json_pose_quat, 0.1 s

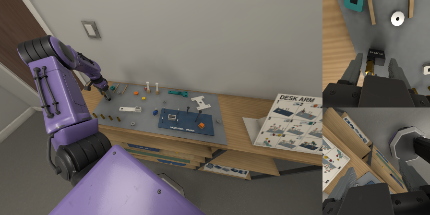R 391 -335 302, 0 0 -100, -99 10 0, 94. L 353 687 59, -1 0 -100, 6 -100 0, 58. Base. Head 34 52. Camera 113 42 615, 52 34 -78, 56 -83 0
{"right": {"position": [0.391, -0.335, 0.302], "rotation": [0.000, 0.669, -0.743, 0.001], "gripper": 0.094}, "left": {"position": [0.353, 0.687, 0.059], "rotation": [0.000, 1.000, 0.029, -0.003], "gripper": 0.058}, "base": [0.000, 0.000, 0.000], "head": [0.589, 0.901]}

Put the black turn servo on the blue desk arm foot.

{"right": {"position": [0.391, -0.335, 0.301]}, "left": {"position": [0.353, 0.687, 0.046], "rotation": [-0.001, 1.000, 0.030, -0.002]}}
